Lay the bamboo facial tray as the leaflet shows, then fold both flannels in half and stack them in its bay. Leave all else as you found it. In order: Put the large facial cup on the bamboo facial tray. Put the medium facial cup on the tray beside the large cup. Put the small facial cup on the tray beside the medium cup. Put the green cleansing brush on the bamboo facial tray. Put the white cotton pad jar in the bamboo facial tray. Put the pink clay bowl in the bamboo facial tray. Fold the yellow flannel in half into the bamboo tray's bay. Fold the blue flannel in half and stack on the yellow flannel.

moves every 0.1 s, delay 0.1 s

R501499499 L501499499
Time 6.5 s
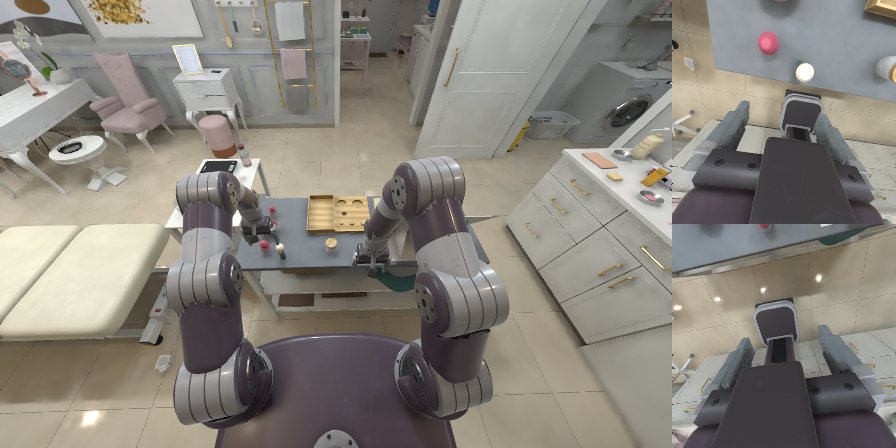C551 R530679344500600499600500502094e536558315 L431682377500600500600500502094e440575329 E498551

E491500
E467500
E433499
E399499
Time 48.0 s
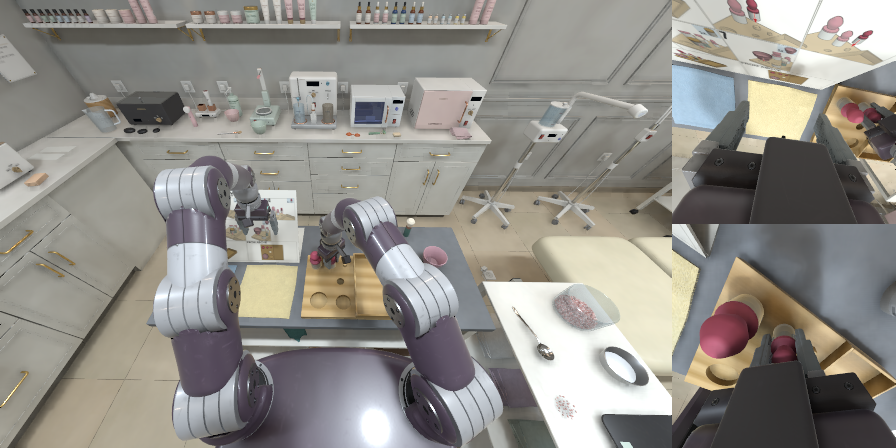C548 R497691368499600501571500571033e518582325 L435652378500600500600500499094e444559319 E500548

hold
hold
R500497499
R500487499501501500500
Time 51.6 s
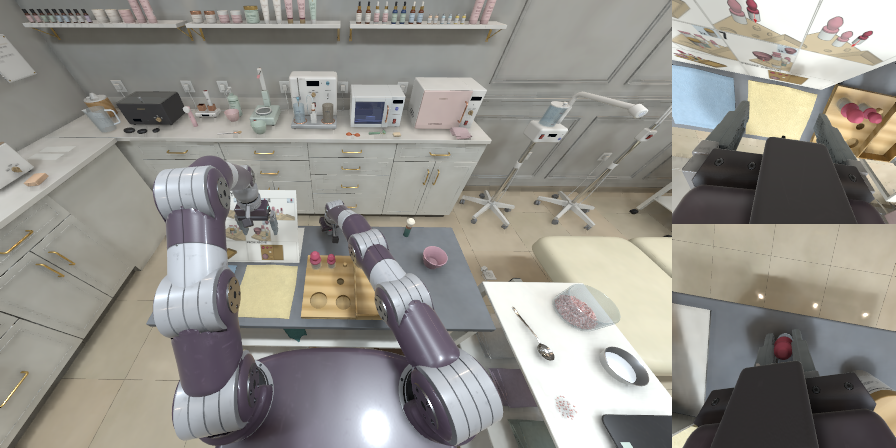C548 R494697417488593536595500532024e522618335 L435652378500600500600500499094e444559319 E500548

R502485494500498500490
R504472488500495500500
R509467474500489501500
R514472459499483500500
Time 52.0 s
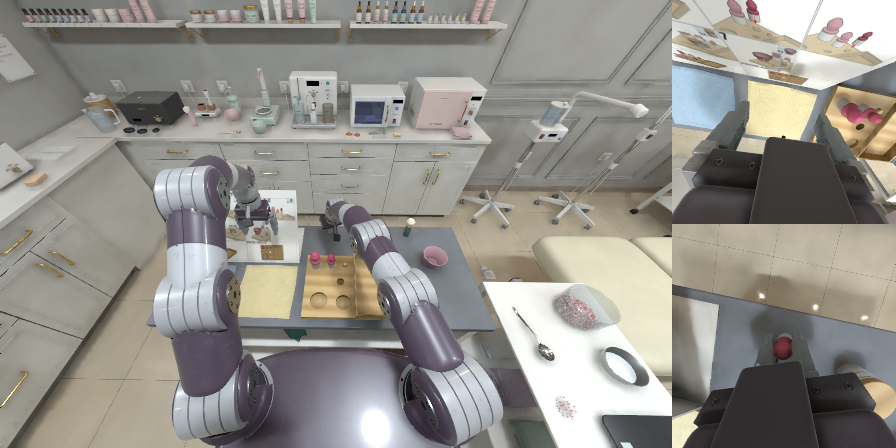C548 R495691414486592536593500537024e522608334 L435652378500600500600500499094e445559318 E500548

R518477451499480500500
R519481448499480500500
R519484448499480500500e516458483 Le500502500
R519485448499480500500
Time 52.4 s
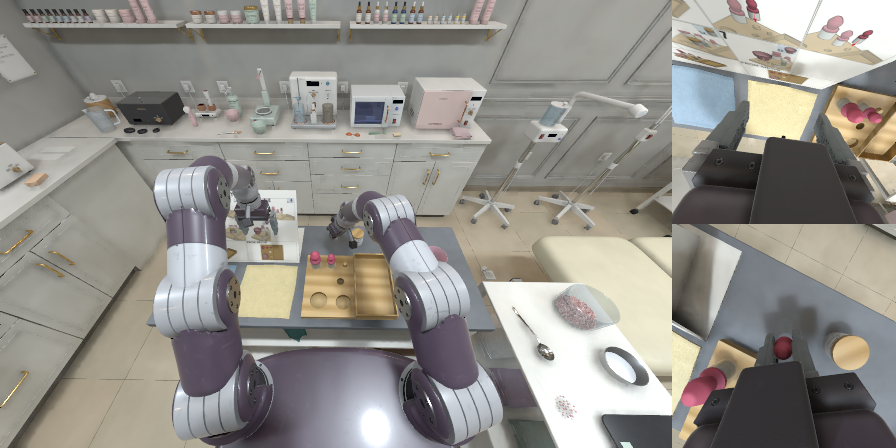C548 R501682394476592531579500561024e528583328 L435652378500600500600500499094e444559319 E500548

R518488448499480500500
R518494448499480500500
R515508457500482500500
R511520470500486500500
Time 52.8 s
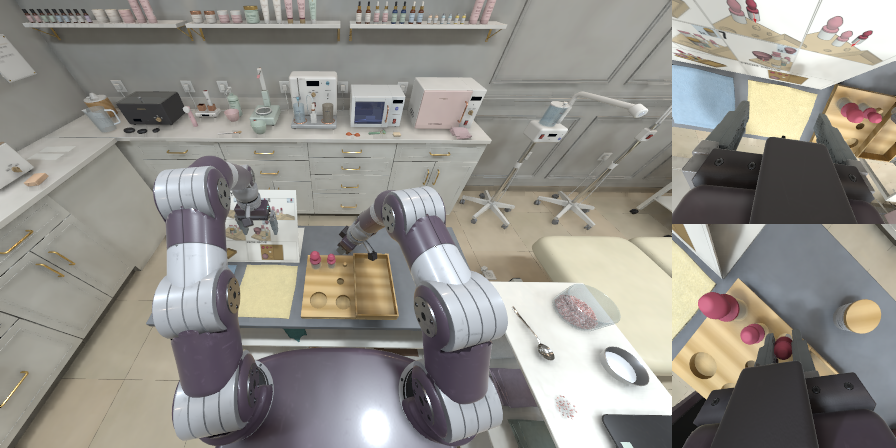C548 R507678376469592525562500578024e535570319 L435651378500600500600500499094e444559319 E500548

R505519484499491500500
R502510494
R501503498
hold
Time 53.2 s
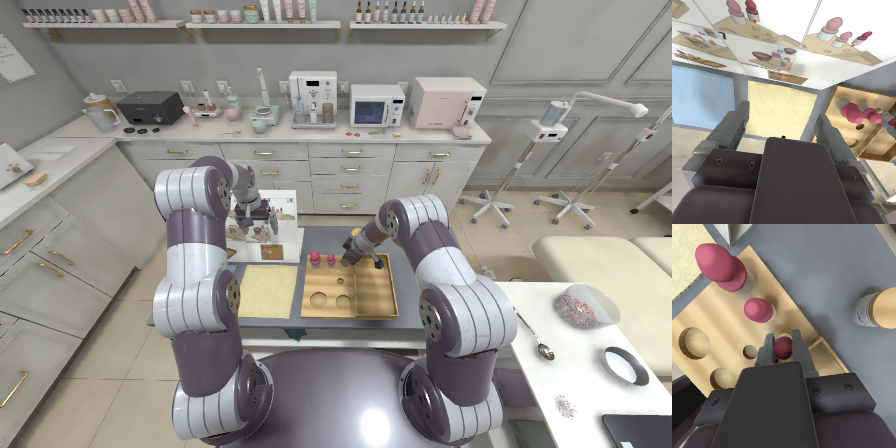C548 R510684368466592519550500586024e537574318 L435651378500600500600500499094e444559319 E500548

hold
hold
R499502499501500500500
R499505499502500501500
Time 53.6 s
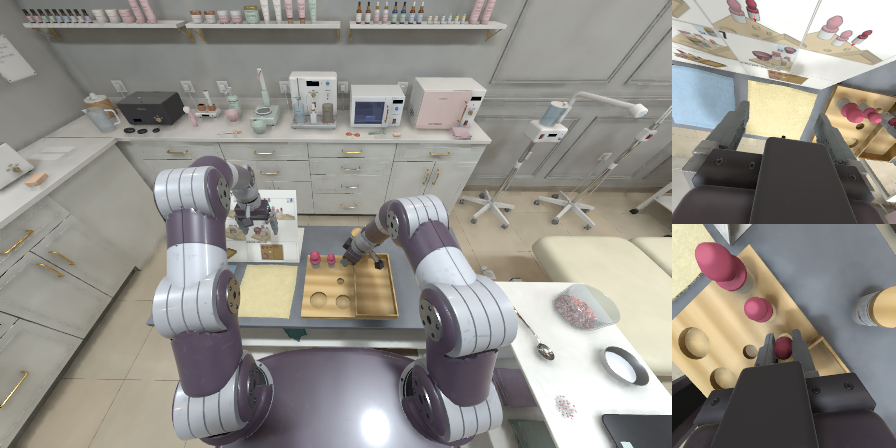C548 R510684368466592520551500586024e537574318 L435651378500600500600500499094e444559319 E500548

R499507500
R500508499
R501510499
R501510499
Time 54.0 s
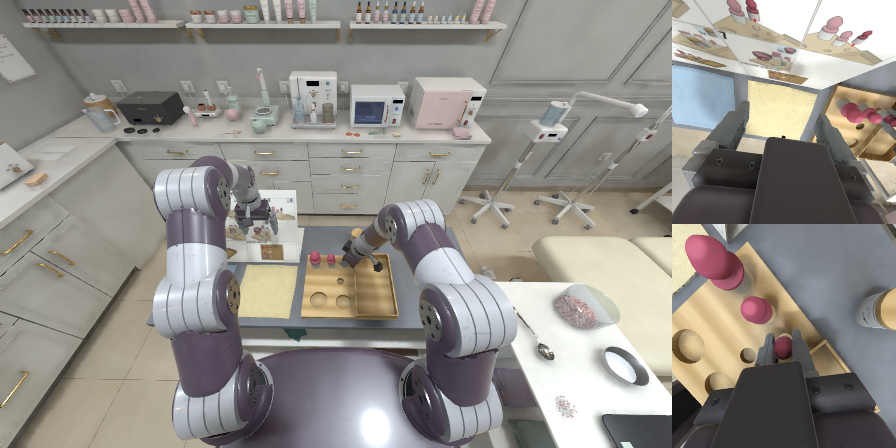C548 R509688368465591521550499586024e537577318 L435651378500600500600500499094e444559319 E500548

R501507498
R501503498
R501501498
hold
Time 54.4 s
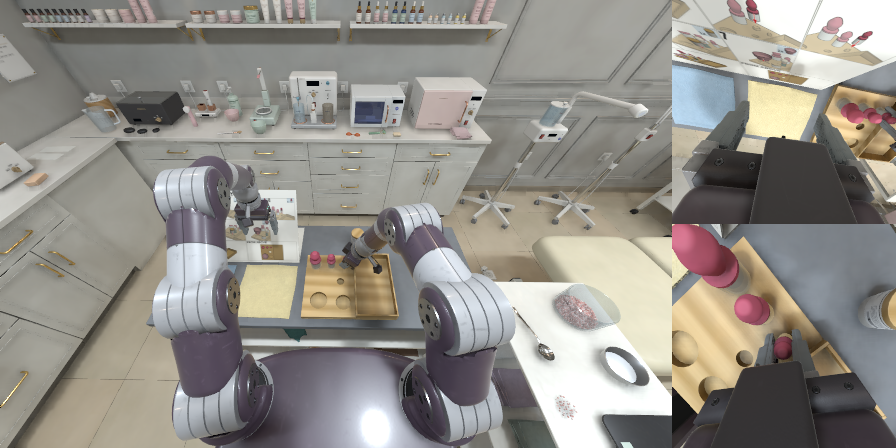C548 R509691369465591522551499586024e537579318 L435651378500600500600500499094e444559319 E500548

hold
R501500498500500500510
hold
hold
hold
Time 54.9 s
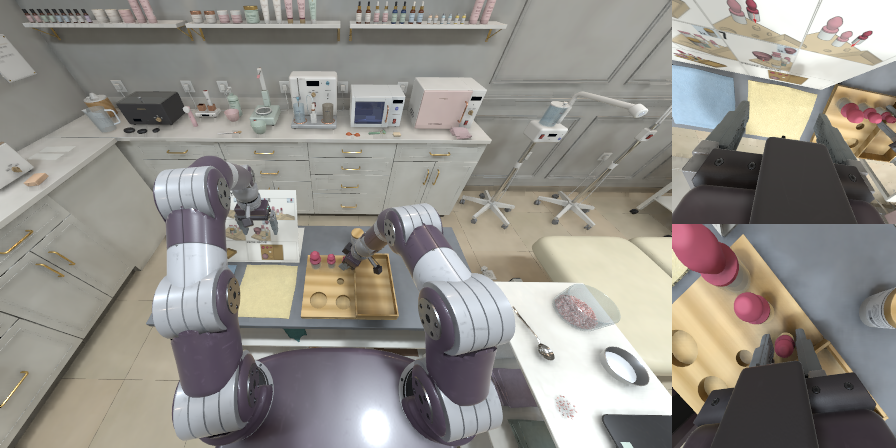C548 R509691368465591521551499586034e537580318 L435651378500600500600500499094e444559319 E500548

R500497499
R502486498500502500500
R506473498500504500500
R516465501501510501500
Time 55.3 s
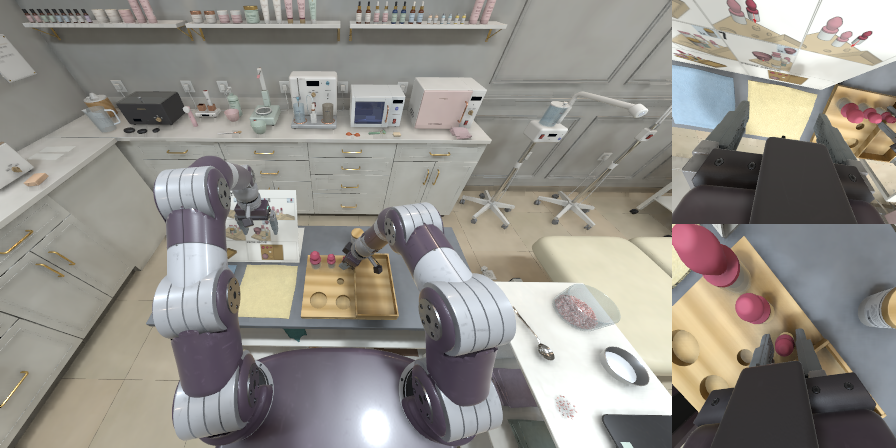C548 R509689368465591522551499586034e537578318 L435651378500600500600500499094e444559319 E500548

R525464505501515501503
R534471510501519501500
R540479515501519501508
R544487517501519501500
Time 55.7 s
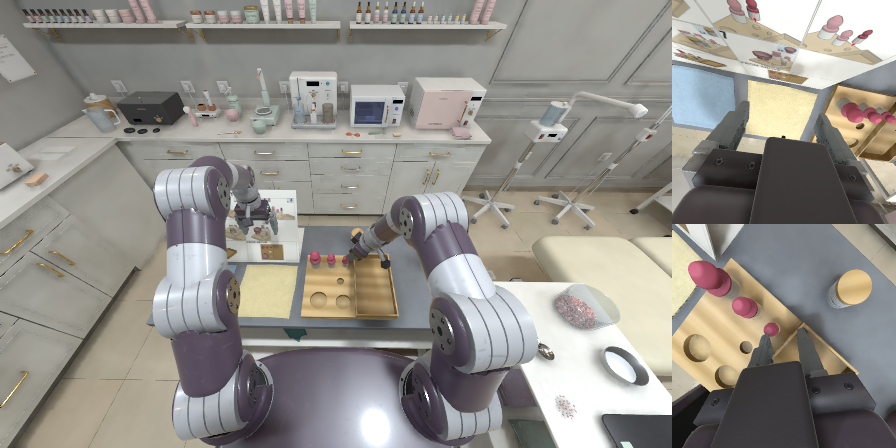C548 R519675371469590530567498574037e541567313 L435651378500600500600500499094e444559319 E500548

R546491518502519501509
R546494518502519501500
R546495519502519500508
R547496519502520500500
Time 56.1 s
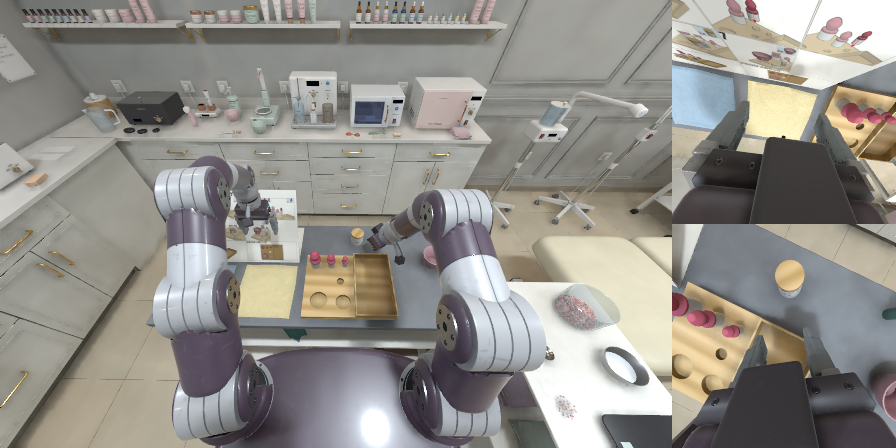C548 R534672377476589538582499557054e549565312 L435651378500600500600500499094e444559319 E500548

R547496518502520500500
R546495518502520501500
R546495518502519501500
R546496518502519500500
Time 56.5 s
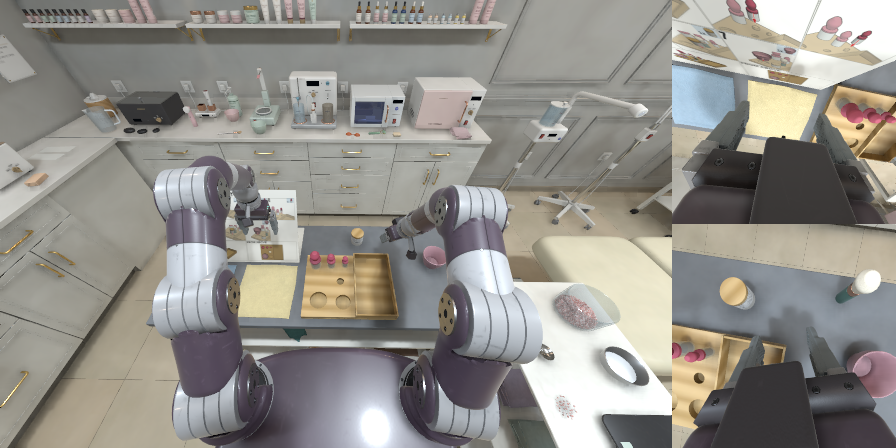C548 R556670386487588545596499528062e556566315 L435651378500600500600500499094e444559319 E500548

R546496518502519500500
R542496517502517500500
R536496514502513500500
R523497508501507500500
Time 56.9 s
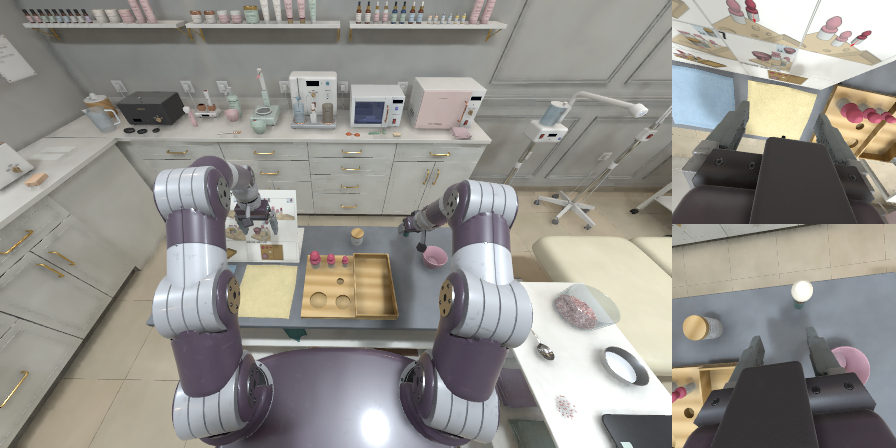C548 R574669394499587549600500503062e563567319 L435651378500600500600500499094e444559319 E500548

R511498503
R503498500
hold
hold
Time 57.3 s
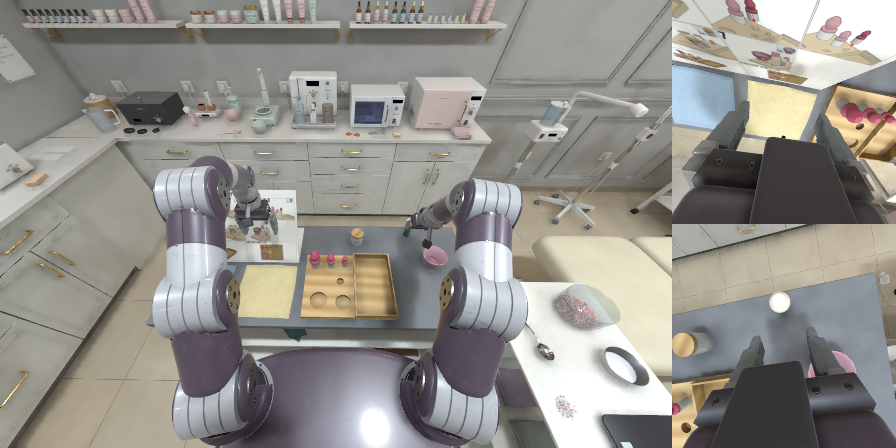C548 R581668396502587549600500497062e566568321 L435651378500600500600500499094e444559319 E500548

hold
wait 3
R499499499
hold
hold
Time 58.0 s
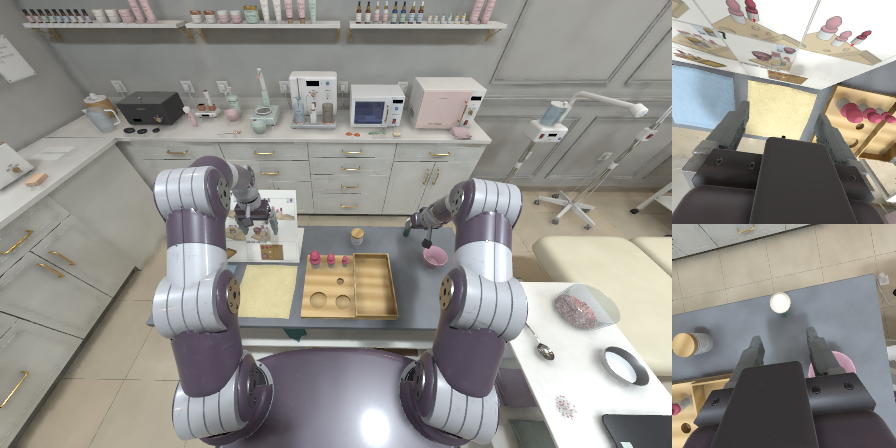C548 R581668396502587549600500497062e566568321 L435651378500600500600500499094e444559319 E500548

hold
R500511505500501500492
R500523513501501500485
R500535521
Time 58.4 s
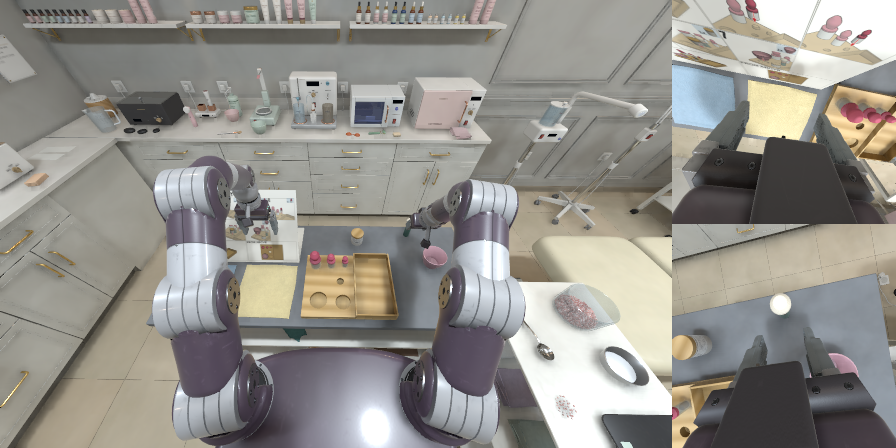C548 R581670397502587549600500496054e566569322 L435651378500600500600500499094e444559319 E500548

R501540525501500500497
R501540524
R500535520
R500525514
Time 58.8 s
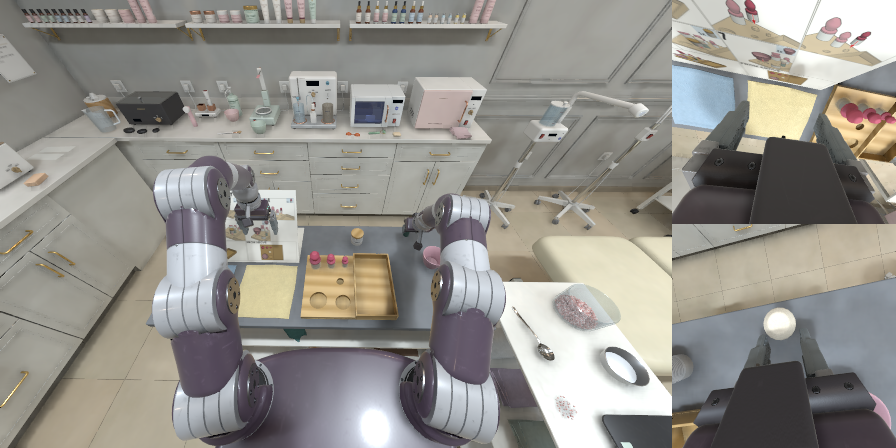C548 R581688407502587550600500496044e567585330 L435651378500600500600500499094e444559318 E500548

R500516509
R500507504
R499502501
hold
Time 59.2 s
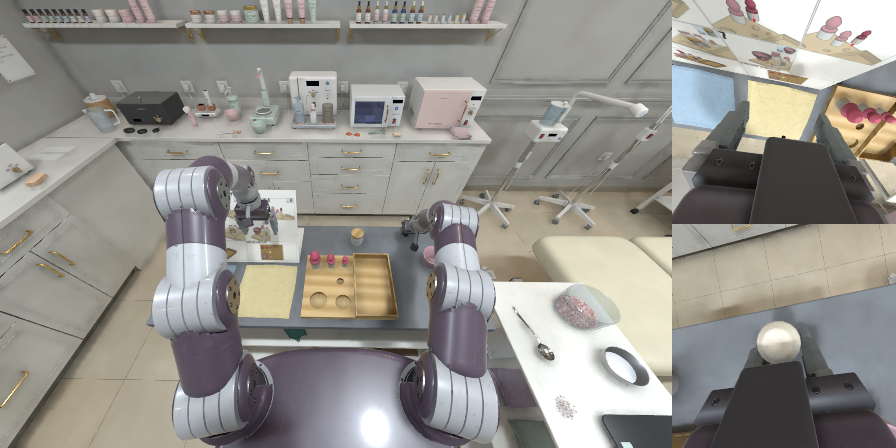C548 R581694411502587550600500496044e567595334 L435651378500600500600500499094e444559318 E500548

R500499499500500500473
hold
R500500498
hold
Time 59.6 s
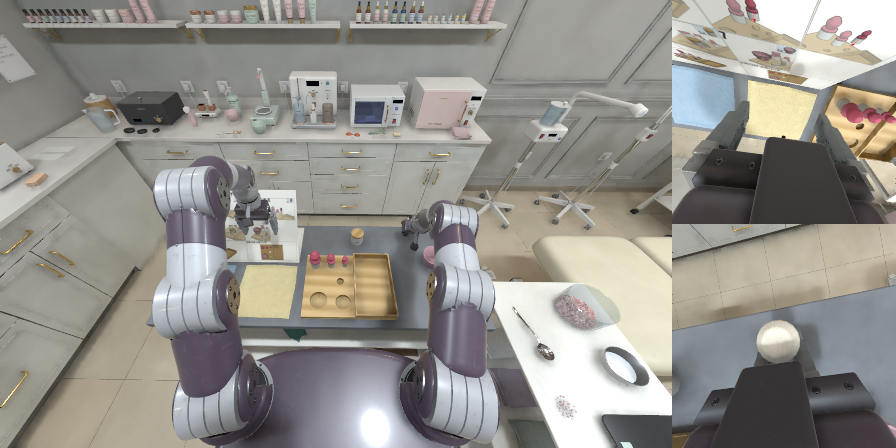C548 R581694412502587550600500496025e567595334 L435651378500600500600500499094e444559319 E500548

hold
hold
R498487497499501501500
R496474495498502503500
R487464488494504506500
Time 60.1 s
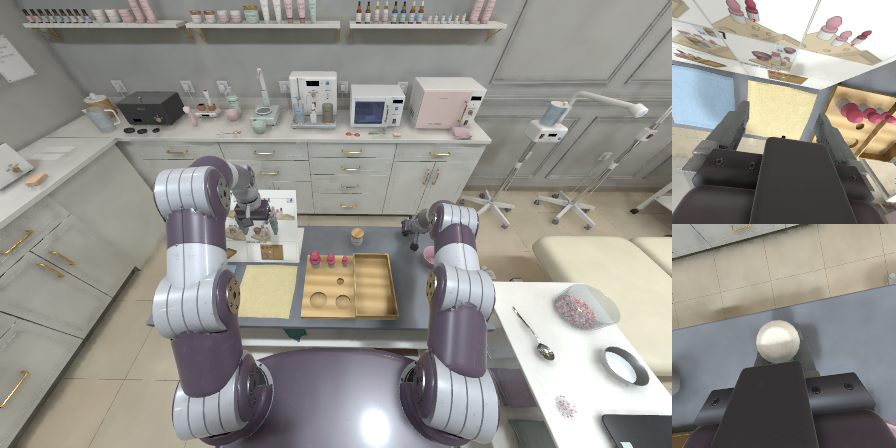C548 R581692411502587550600501495025e567593334 L435651378500600500600500499094e444559318 E500548

R477465478490507508500
R467473471487509508500
R461483467486511507500
R458491465486512505500
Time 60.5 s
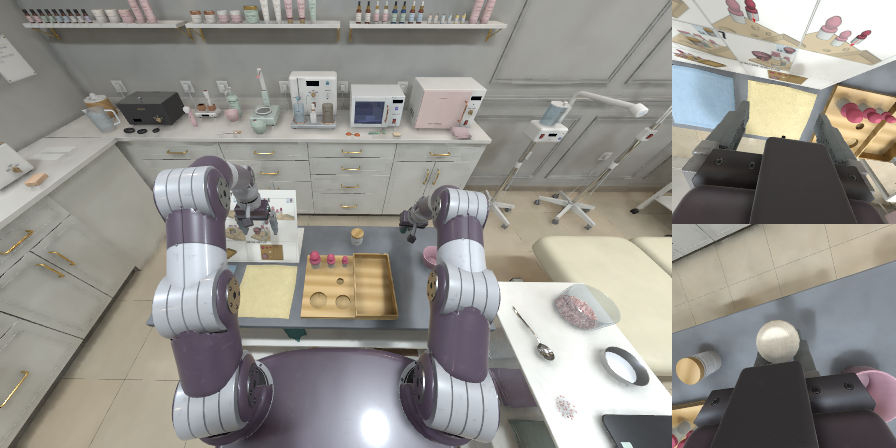C548 R572679404497592539599509486025e563579330 L435651378500600500600500499094e444559319 E500548

R457495464487512502500
R457497463488513500500
R458498463490514498500
R458497464492514496500
